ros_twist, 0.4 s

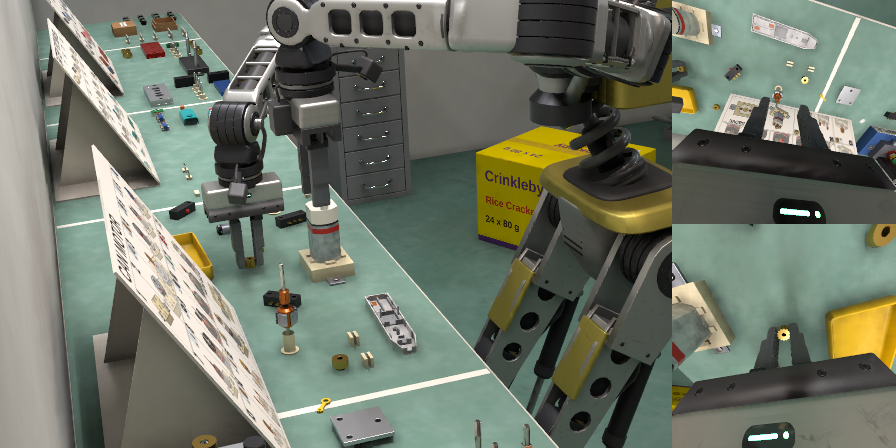R 517 -55 22, 0 0 -100, 100 -1 0, 16. L 474 218 212, 0 0 -100, 1 100 0, 40. Base. Camera 761 1381 642, -24 -90 -37, -96 28 -8

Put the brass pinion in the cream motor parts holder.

right_twist: {linear: {x: -0.002, y: 0.003, z: -0.015}, angular: {x: 0.00, y: 0.00, z: 0.00}}
right_gripper: {position: 0.000}
left_twist: {linear: {x: 0.000, y: 0.000, z: 0.000}, angular: {x: 0.00, y: 0.00, z: 0.00}}
left_gripper: {position: 0.040}
cmd_vel: {linear: {x: 0.000, y: 0.000}, angular: {z: 0.000}}
